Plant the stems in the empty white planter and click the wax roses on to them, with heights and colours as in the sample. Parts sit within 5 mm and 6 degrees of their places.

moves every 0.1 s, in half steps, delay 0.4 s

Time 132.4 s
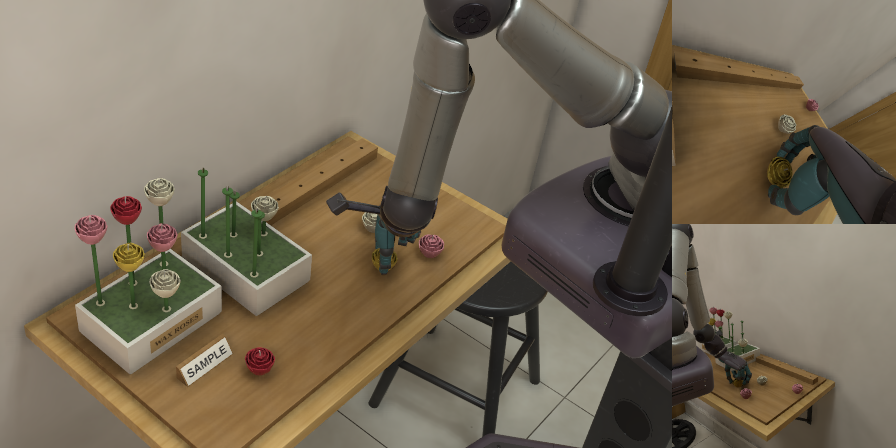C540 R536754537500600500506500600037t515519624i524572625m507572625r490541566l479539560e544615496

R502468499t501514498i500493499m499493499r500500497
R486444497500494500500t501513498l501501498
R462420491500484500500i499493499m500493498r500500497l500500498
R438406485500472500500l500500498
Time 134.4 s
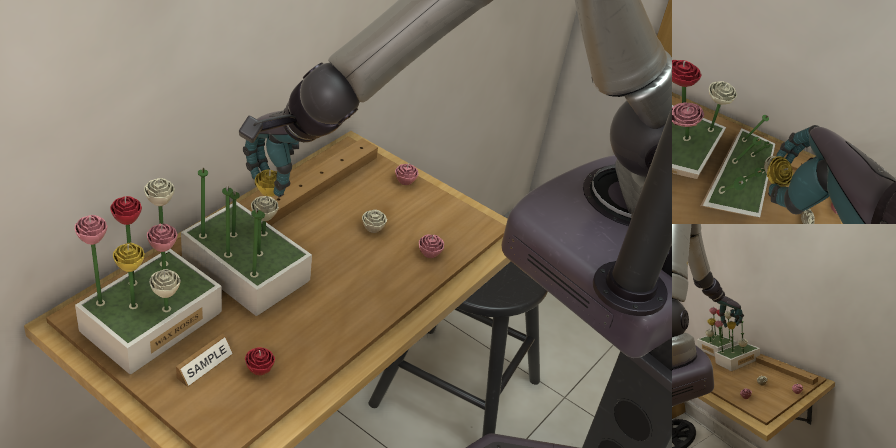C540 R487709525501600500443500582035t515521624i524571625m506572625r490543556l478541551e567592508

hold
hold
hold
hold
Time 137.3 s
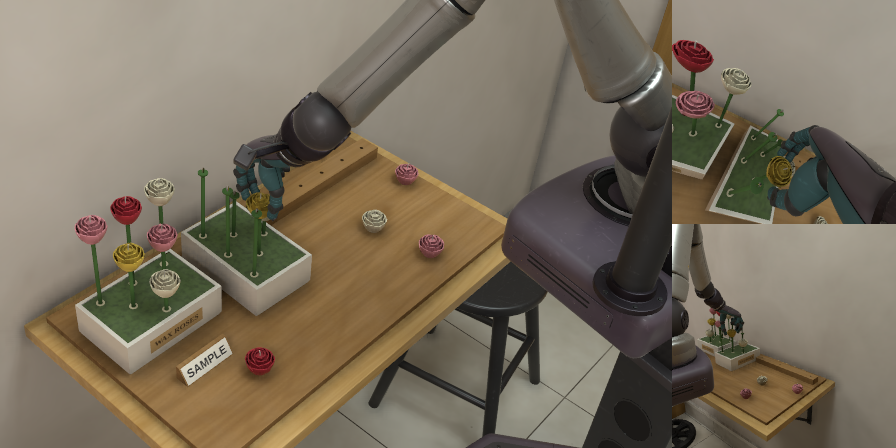C540 R485719525500600500440500580044t515517624i524575625m507576625r490543556l478541551e560598506

R504462499r500500502l500500503
R504468499r500500502
R502480499
Rr500500502l501500502
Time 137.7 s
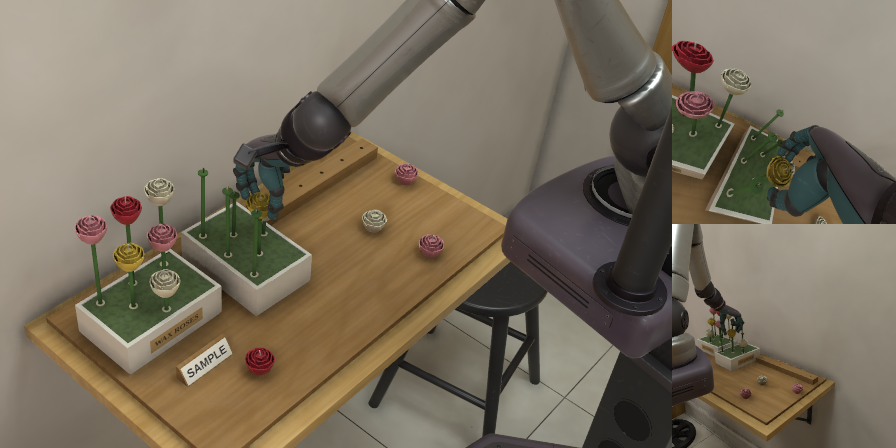C540 R485718525500600500440500580045t515517624i524576625m507577625r490540562l478540555e560598506

Rr500500502
hold
Rt500512500i500488500m500488500
hold
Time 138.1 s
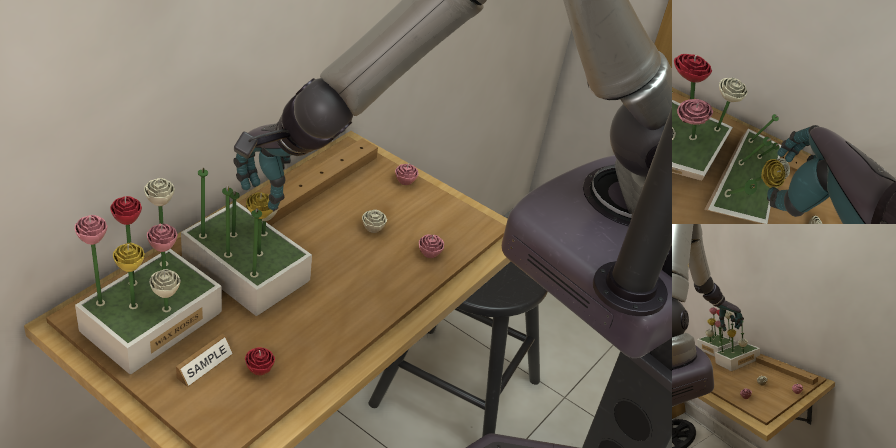C540 R485714525500600500440500580045t515517624i524576625m507577625r490540564l478539558e563595507

Rt500502500i500499500m500499500
Rt501507499i499497499m500497499r500500499l500500499
Rt500501500r500500501l500499500
Rt500507498i499494499m500494498r500500499l500500499
Rt501510497i500494499m499494498r500500497l501500497
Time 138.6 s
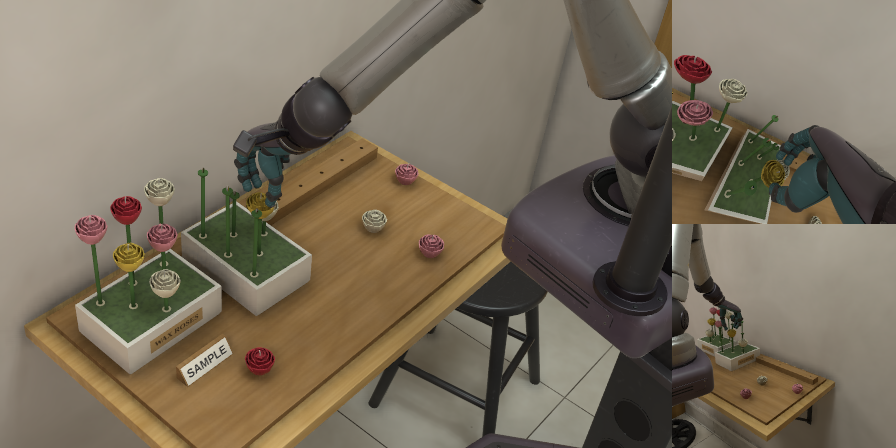C540 R485713525500600500440500580027t515525625i524567626m507567626r490540566l479539559e563595507

Rt500501500i500502501m500500501r500500501l500500501
Rt500503500i500501500m500500501r499500500l501500500
Rt499496502i500502501m500502501r500500502l500500502
Rt500496501
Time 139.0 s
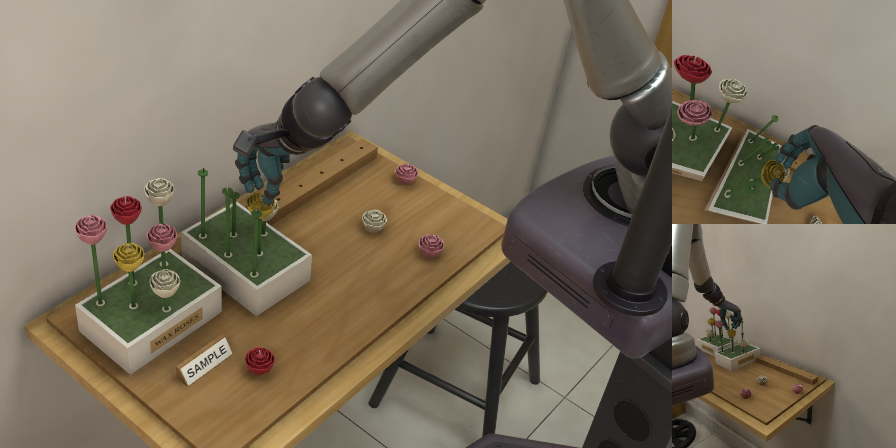C540 R485713525500600500440500580020t515529624i523564625m507564624r490540566l479539559e563595507

hold
hold
R504502500
R503506503
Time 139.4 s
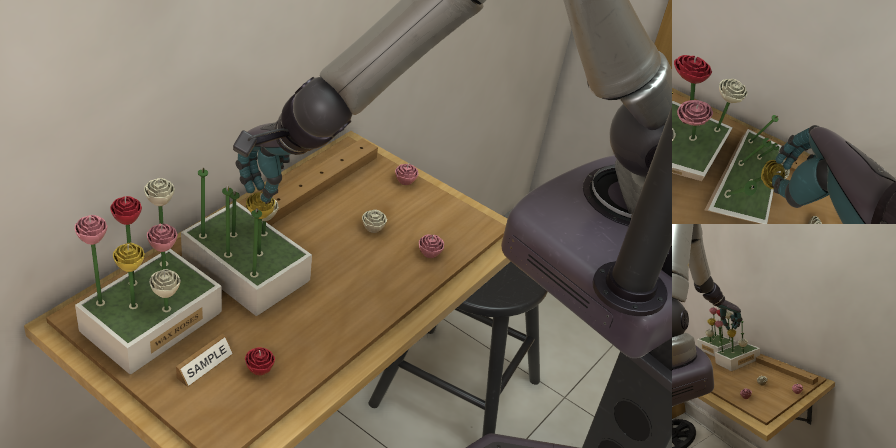C540 R485713525500600500440500580017t515532624i523564625m506564625r490540565l479539559e563595507

R503512503
R503518503
R503522503
R504524500
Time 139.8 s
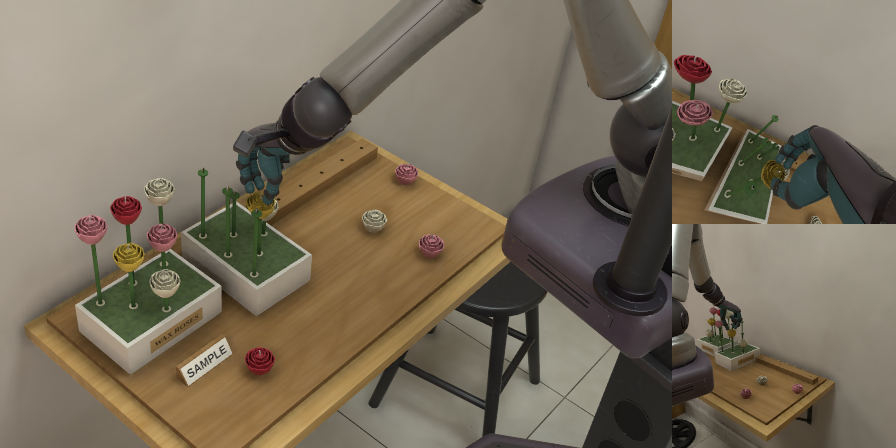C540 R485714525500600500440500580020t515529624i523564625m506564625r490540566l479539560e563595507

R504524500t499501500
Ri500499500m501500500
Rt500506499i500497499m500497499r500500499l500500499
R506516498t501507499i500496499m500496499r500500497l500500498
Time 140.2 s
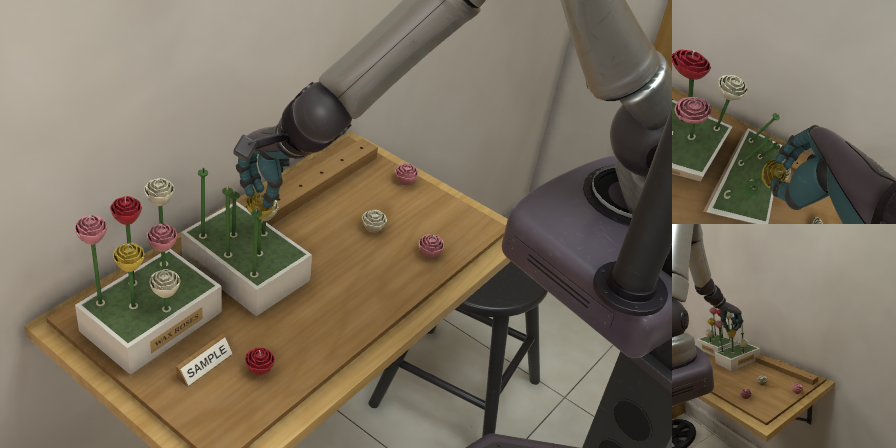C540 R485716525499600500440499580021t516528624i523564625m506565625r490540566l479539560e562596507

R504504499l501500497
R506494498t501507499r500500498
R504492499r500501498l500501499
Rl500501499
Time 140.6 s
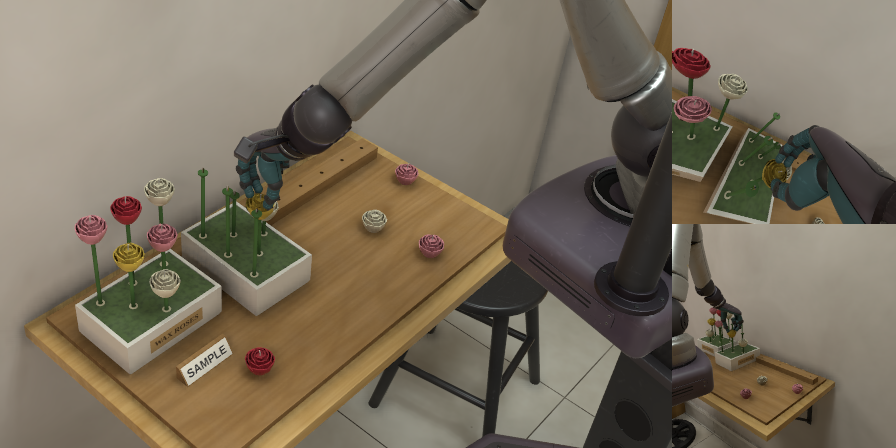C540 R485716525499600500441499580022t515528624i524564625m506567625r490540565l479539559e561597507

hold
Ri499496499
Rt500506499m500497499
Rr500500499l500500499
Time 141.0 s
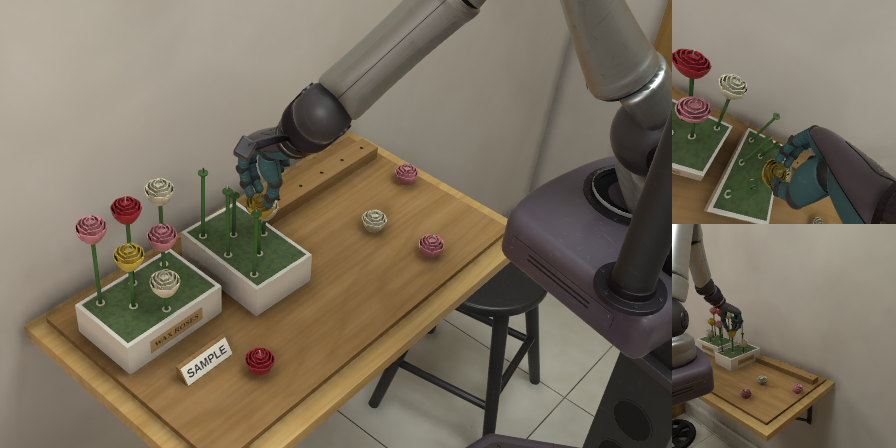C540 R485716525500600500440500580020t515529624i524564625m506566625r490541562l479540556e561596507

Rr499500498
Rm500497499l500501498
Rt500503499i500498500m500498500r500501498
R506500500t500502500r500501500
R508500499t500501500i500499500m500499500r500500501l501499501
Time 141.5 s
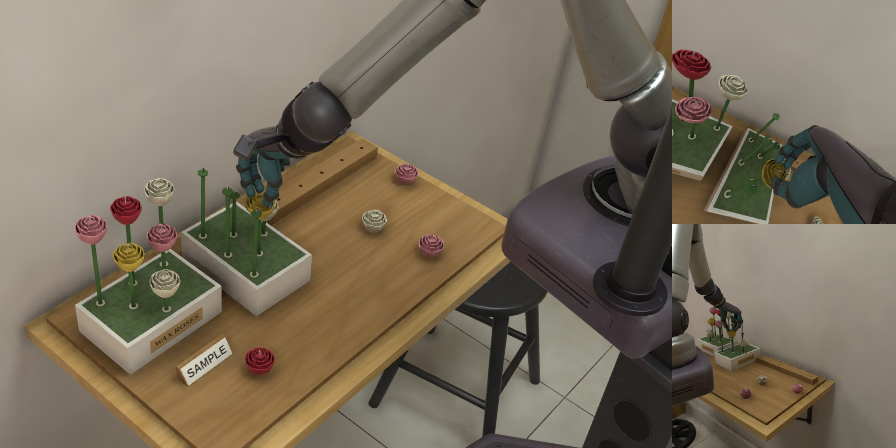C540 R485715525500600500440500580018t515531624i523563625m506565625r490541561l479540556e562596507

R508496499r500499502l501499502
R506492500m500501500r500499502
R504486500t500501500r500500502l500500502
R504482500m500499500
R504472500t500499500i500501500m500499500r500500501
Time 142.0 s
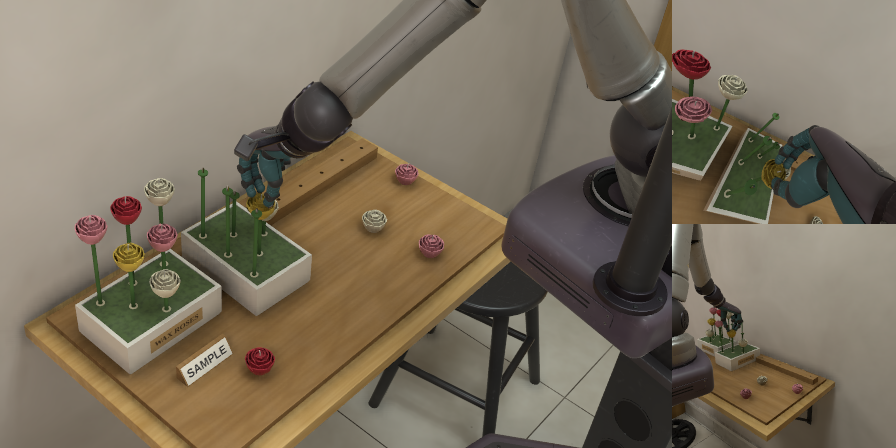C540 R486715525500600500440500580018t515530624i524562625m506564625r490542560l479541554e562596507

R508464505t500493500i500508500m500506500r500499501l500499501
R525464525500502500500t500485500i500516500m500514500r500500502l500500501
R547472550r500500502l500500502
R569490574500504500500r500500502
